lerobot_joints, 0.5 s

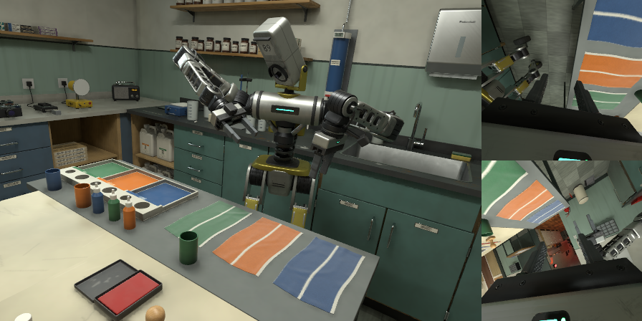R joints 144 43 -146 117 12 13 115, 473 -73 240, 41 77 -48, -80 56 21, 62. L joints 91 32 -72 73 95 -105 -75, 519 168 172, -8 -15 -98, 88 -47 0, 52. Torso joints 430. Base. Camera 1393 153 466, -92 -24 -31, -27 96 7
{"right_j1.pos": 143.9, "right_j2.pos": 43.0, "right_j3.pos": -146.5, "right_j4.pos": 116.6, "right_j5.pos": 12.1, "right_j6.pos": 13.2, "right_j7.pos": 114.7, "right_grip.pos": 56, "left_j1.pos": 90.7, "left_j2.pos": 31.9, "left_j3.pos": -72.3, "left_j4.pos": 72.8, "left_j5.pos": 95.2, "left_j6.pos": -104.9, "left_j7.pos": -74.9, "left_grip.pos": 47, "t1.pos": 430.1, "forward.pos": 0.0, "left.pos": 0.0, "turn_left.pos": 0.0}

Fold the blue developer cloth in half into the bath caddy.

{"right_j1.pos": 144.1, "right_j2.pos": 31.8, "right_j3.pos": -146.9, "right_j4.pos": 111.2, "right_j5.pos": -16.4, "right_j6.pos": 25.6, "right_j7.pos": 144.8, "right_grip.pos": 52, "left_j1.pos": 90.6, "left_j2.pos": 31.9, "left_j3.pos": -72.3, "left_j4.pos": 72.8, "left_j5.pos": 95.1, "left_j6.pos": -104.9, "left_j7.pos": -74.9, "left_grip.pos": 47, "t1.pos": 430.0, "forward.pos": 0.0, "left.pos": 0.0, "turn_left.pos": 0.0}
